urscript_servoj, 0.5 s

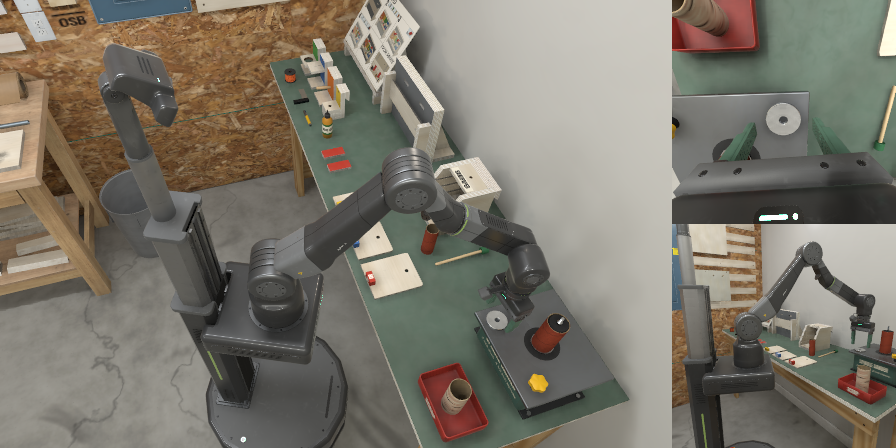R joints -9 49 69 0 62 -19, 653 26 163, 0 0 -100, -48 88 0, 79. Torso joints 543. Base. Camera 288 -621 1288, -7 61 -79, 99 13 2
servoj([-0.1545, 0.8639, 1.1981, -0.0029, 1.0823, -0.3395])
rq_move(73)
set_torso([0.543])
set_base([0.000, 0.000, 0.0000])

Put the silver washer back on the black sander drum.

servoj([-0.1534, 0.8973, 1.2126, 0.0003, 1.0297, -0.3422])
